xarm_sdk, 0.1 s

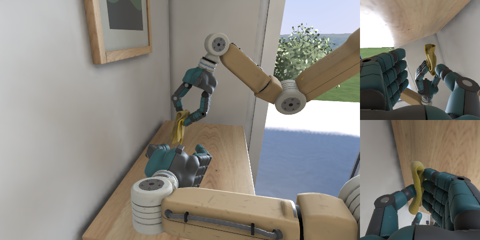R 634 -245 1147, 36 10 -93, -93 7 -35, 9, tips 0 -18 178, 43 17 183, 14 17 183, -14 17 183, -43 17 183. L 617 -52 1089, 2 -97 -23, 95 -6 32, 69, tips 0 51 181, 43 -43 184, 14 -43 184, -14 -43 184, -43 -43 184. Camera 506 472 1423, 19 -91 -38, -98 -20 0
right.set_servo_cartesian([633.8, -244.8, 1147.2, -159.3, 7.0, -91.5])
right.set_gripper_position(47)
right.move_thumb(0.0, -17.6, 178.2)
right.move_index(42.7, 17.0, 182.7)
right.move_middle(14.2, 17.0, 182.7)
right.move_ring(-14.2, 17.0, 182.7)
right.move_little(-42.7, 17.0, 182.6)
left.set_servo_cartesian([616.8, -52.2, 1088.8, 126.4, 66.7, 35.4])
left.set_gripper_position(376)
left.move_thumb(0.0, 51.5, 180.7)
left.move_index(42.7, -43.5, 183.7)
left.move_middle(14.2, -43.5, 183.7)
left.move_ring(-14.2, -43.5, 183.7)
left.move_little(-42.7, -43.5, 183.7)

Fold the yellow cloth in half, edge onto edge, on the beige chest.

right.set_servo_cartesian([630.7, -231.8, 1156.5, -158.7, 8.1, -90.4])
right.set_gripper_position(29)
right.move_thumb(0.0, -14.8, 177.2)
right.move_index(42.7, 16.0, 182.4)
right.move_middle(14.2, 16.0, 182.4)
right.move_ring(-14.2, 16.0, 182.4)
right.move_little(-42.7, 16.0, 182.4)
left.set_servo_cartesian([616.0, -52.7, 1092.8, 124.3, 67.1, 34.1])
left.set_gripper_position(346)
left.move_thumb(0.0, 46.5, 180.6)
left.move_index(42.7, -41.9, 183.6)
left.move_middle(14.2, -41.9, 183.6)
left.move_ring(-14.2, -41.9, 183.6)
left.move_little(-42.7, -41.9, 183.6)
